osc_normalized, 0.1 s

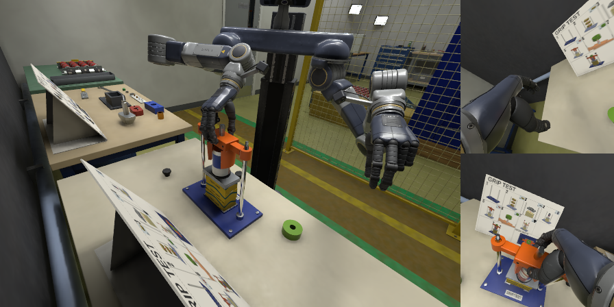R 520 -20 249, 21 23 -95, 88 -46 8, 42, tips 15 17 124, 24 74 125, 6 74 125, -10 43 55, -22 42 50. L 543 350 251, 32 10 -94, -95 1 -32, 72, tips 15 -3 124, 24 -90 126, 6 -91 126, -10 -41 66, -21 -39 59. Base. Camera 1007 198 517, -80 -31 -51, -39 92 5

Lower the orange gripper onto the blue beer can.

[0.003, 0.001, -0.015, 0.000, 0.000, 0.000, 0.44, 0.000, 0.000, 0.000, 0.000, 0.000, 0.000, 0.000, 0.000, 0.000, 0.000, 0.000, 0.000, 0.000, 0.000, 0.000, 0.000, 0.000, 0.000, 0.000, 0.000, 0.000, -0.50, 0.000, 0.000, 0.000, 0.000, 0.000, 0.000, 0.000, 0.000, 0.000, 0.000, 0.000, 0.000, 0.000, 0.000, 0.000, 0.000, 0.000, 0.000]
